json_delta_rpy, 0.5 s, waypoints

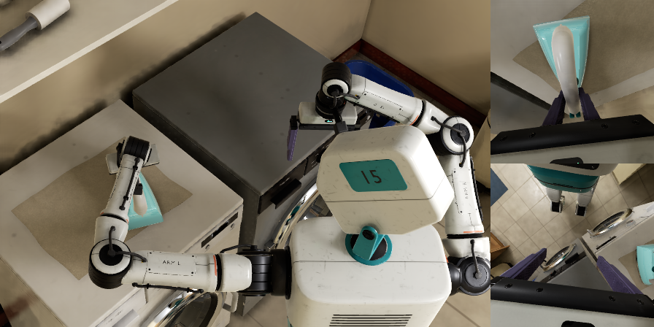R 366 71 303, 0 0 -100, 0 100 0, 128. L 463 553 113, 48 15 -87, -31 95 0, 32. Camera -664 366 1567, 62 -7 -78, -3 -100 7

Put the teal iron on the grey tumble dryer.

{"right": {"position": {"x": 0.0, "y": 0.3, "z": 0.0}}, "left": {"position": {"x": 5.5, "y": -6.0, "z": 29.2}, "rotation": {"roll": 0.2, "pitch": -0.1, "yaw": -0.1}, "grip": 0.00}}
